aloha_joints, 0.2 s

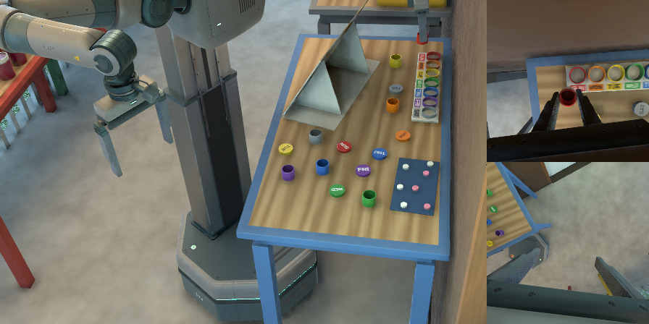R joints 5 110 0 116 110 -86 24, 410 -531 459, 0 0 -100, 0 -100 0, 128. L joints 68 101 -114 101 -102 39 -136, 271 713 88, 9 7 -99, 62 -79 0, 39. Torso joints 885. Base. Camera 1394 -998 1356, -59 44 -67, 67 73 -11
[1.180, 1.771, -1.989, 1.765, -1.781, 0.682, -2.370, 0.30, 0.089, 1.920, 0.002, 2.021, 1.926, -1.504, 0.423, 1.00, 0.885, 0.000, 0.000, 0.000]

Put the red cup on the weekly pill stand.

[1.203, 1.705, -1.928, 1.712, -1.744, 0.762, -2.344, 0.23, 0.098, 1.924, 0.003, 2.019, 1.935, -1.512, 0.420, 1.00, 0.880, 0.000, 0.000, 0.000]
